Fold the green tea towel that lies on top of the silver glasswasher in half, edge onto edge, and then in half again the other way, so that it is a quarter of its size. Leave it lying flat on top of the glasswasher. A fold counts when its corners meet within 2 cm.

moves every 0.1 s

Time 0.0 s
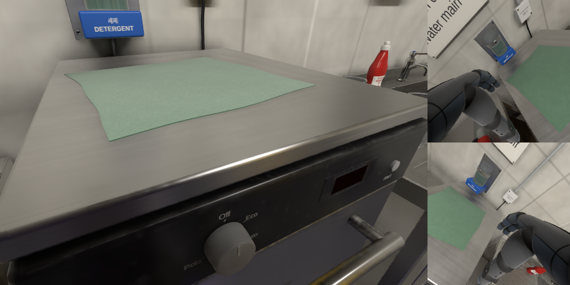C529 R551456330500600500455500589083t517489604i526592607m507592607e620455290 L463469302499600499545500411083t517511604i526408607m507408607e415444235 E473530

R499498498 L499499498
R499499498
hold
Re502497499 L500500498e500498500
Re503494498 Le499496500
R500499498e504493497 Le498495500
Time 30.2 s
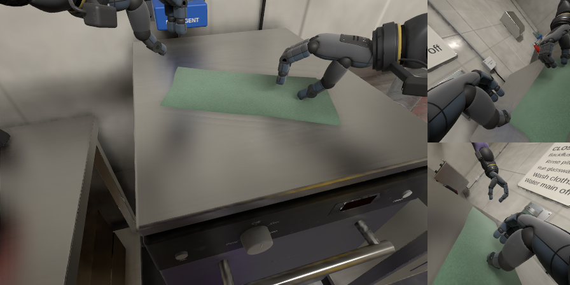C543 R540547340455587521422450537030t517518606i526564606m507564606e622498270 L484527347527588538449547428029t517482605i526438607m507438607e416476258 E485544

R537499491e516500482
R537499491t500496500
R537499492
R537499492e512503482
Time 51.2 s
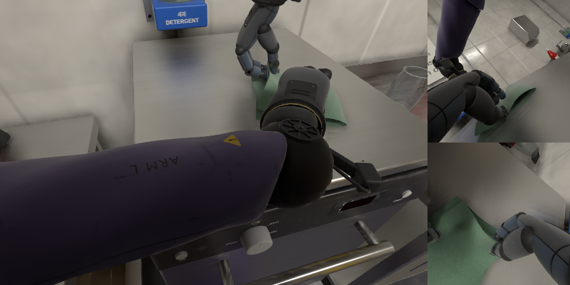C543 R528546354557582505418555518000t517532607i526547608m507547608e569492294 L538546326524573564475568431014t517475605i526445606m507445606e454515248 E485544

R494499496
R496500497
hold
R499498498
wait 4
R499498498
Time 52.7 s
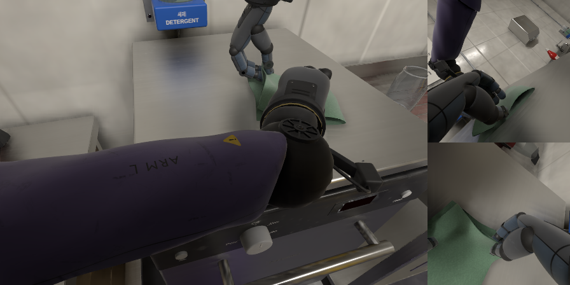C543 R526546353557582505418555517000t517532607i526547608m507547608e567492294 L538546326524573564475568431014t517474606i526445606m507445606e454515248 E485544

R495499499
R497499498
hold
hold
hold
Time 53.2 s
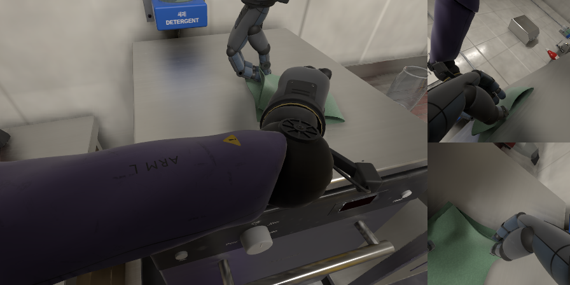C543 R525547353557582505418555517000t517532607i526547608m507547608e566492294 L538546326524573564475568431014t516474606i526445606m507445606e454515248 E485544

R499498499t503531485i500481488m500490495 L499497499t501517500i500488500m500488500
R498497499t500504499i500505499m500511501 L499495499t501532498i500476500m500479500
R497496499t499469501i500531502m500534502 L499491498t502546494i500466500m500469501
R496496498t500456498i500543499m500540500 L498490495499500500500t502548490i500472500m500473500
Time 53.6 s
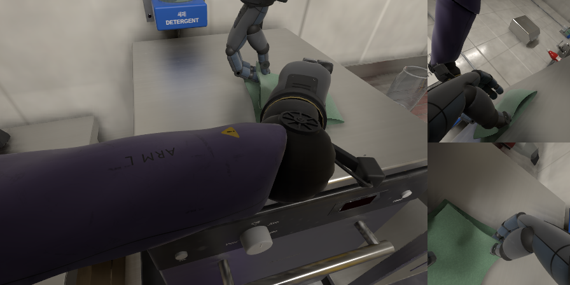C543 R524546353557582505418555517009t517531607i526555609m507555609e565492294 L538544326524573564475569432048t516489606i526426607m507426607e453515249 E485544

R494496498t500456496i500538497m500535498 L495489492496501501500t503544485m500482499
R491498499t500475495i500528495m500522497 L490489489494502503500t503537483
R488500501500500501500t500491497i500524494m500516497 L483485487492503503500t504525485
R485500500500500501500i500520494 L476479486492503503500t501503498e467483510
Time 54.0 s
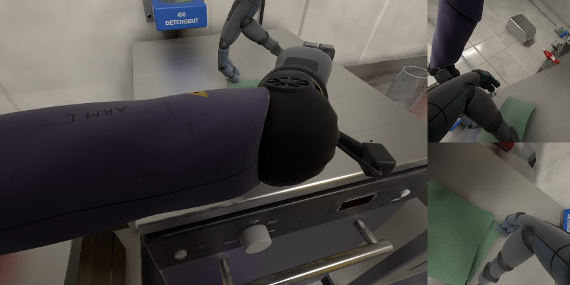C543 R521544354555583505418554517081t517489604i526586607m507586607e561490295 L533539322523579557471562427083t519528595i526408607m507408607e445512252 E485544

R484496499500500503500i500518495 L472478485492503503500t498487508e464480509
R485490498501500505500i500515495 L470479486493503503500t497483509e465481506
R492478498501502507500 L469480487493503503500t498485508e465481504
R500468497501504509500i500500501 L469482487494502503500e466480502
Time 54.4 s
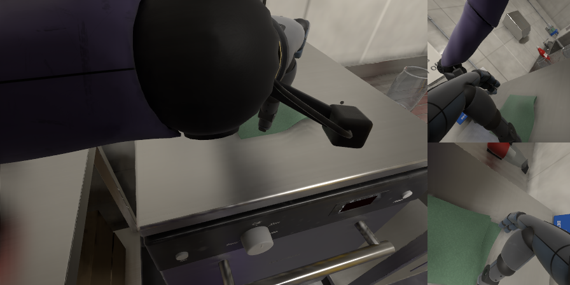C543 R515539354549587505414548519083t517489604i526597604m507597605e561489294 L521531316521586547465552422083t517515603i526408607m507408607e430504254 E485544

R512463495500505512500i500496502 L468483488495502503500
R523462492500505514500i500495502 L468484489495502503500
R534465490500505514500e553500497 L467484490495502502500
R542470488500505513500 L467484490495501502500
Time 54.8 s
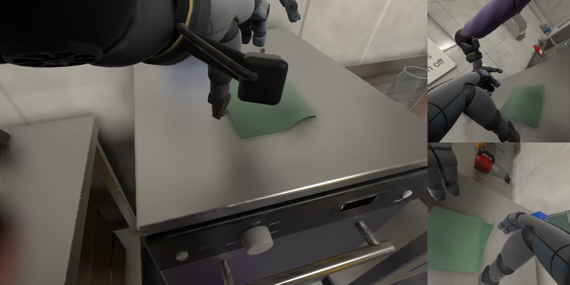C543 R523524352532595503408530526083t517488604i526593606m507593606e580488294 L507524311519590540460544420083t517511604i526408607m507408607e416496253 E485544

R546475487500505512500i500499500 L468485491496501502500
R548480487500505512500 L470487491496501501500
R549485487500505512500 L475490493497501501500e478482492
R549488487500505512500 L481492494498501501500e484485494
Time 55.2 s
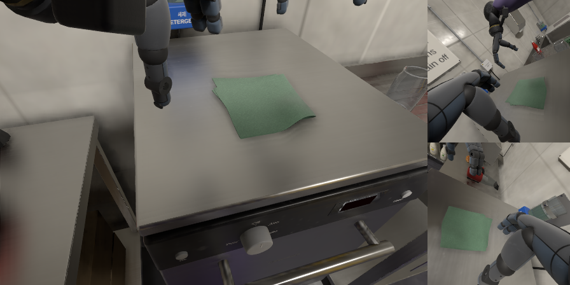C543 R544516347514599502406513533083t517489604i526592606m507592606e604490286 L494519308518592535458539418083t517511604i526408607m507408607e404489249 E485544

R545492488500504510500 L490496496e492493496
R539496489500504509500 L497498498e498498499
R532498491500503508500
R524500493500503506500
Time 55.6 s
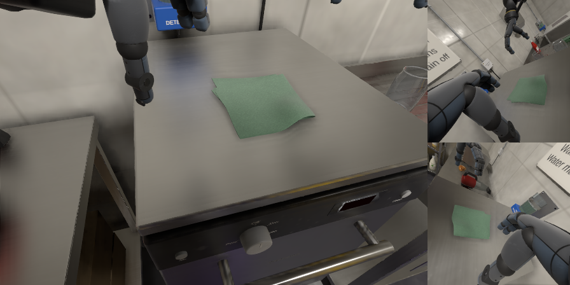C543 R560514342500600502408499538083t517489604i526592606m507592606e620491276 L491518308517593534458538418083t517511604i526408607m507408607e401487248 E485544

R513500495500502503500
hold
hold
hold
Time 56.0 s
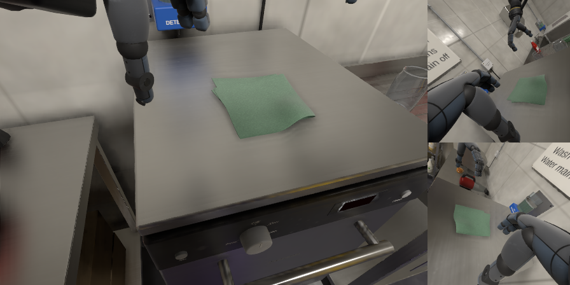C543 R564514341497600502408497540083t517489604i526592606m507592606e622491273 L491518308517593534458538418083t517511604i526408607m507408607e401487248 E485544

hold
hold
L499499498
L498499498
hold
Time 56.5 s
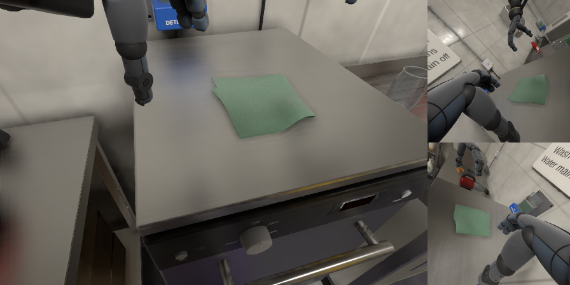C543 R564515341497600502408497540083t517489604i526592606m507592606e622491273 L491518308517593534458538418083t517511604i526408607m507408607e401487248 E485544

hold
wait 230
R489502501500499502500t500516502i500490500m500490500 L504503499500499500500t500486502i500510500m500510500
R478506503500498503500t500519502i500487500m500487500 L509507500500498500500t500483502i500512500m500512500
R470510505501498503500i500487500m500487500 L512511501500497500500i500512500m500512500
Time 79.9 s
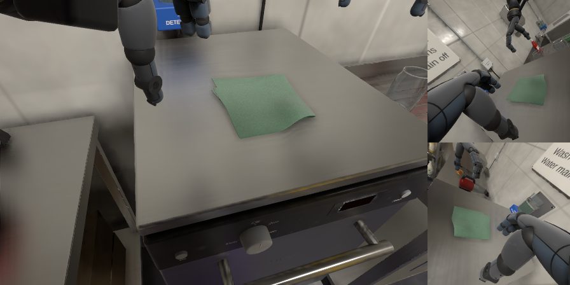C543 R558517343494600502408494538065t517502606i526583606m507583606e618494276 L494521308517593534459538417066t517499606i526417607m507417607e405490249 E485544

R465511506501498503500t500513500i500488500m500488500 L514512502500496500500t500490500i500511500m500511500
R460512507501498504500t500505500i500488500m500488500 L516513502500496500500t500491500i500512500m500512500
R458513507502498504500t500505500i500493500m500493500 L518512501501496500500t500497500i500511500m500511500
R457514507502497504500t500509500i500495500m500498500 L518512501501495500500t500497500i500505500m500505500
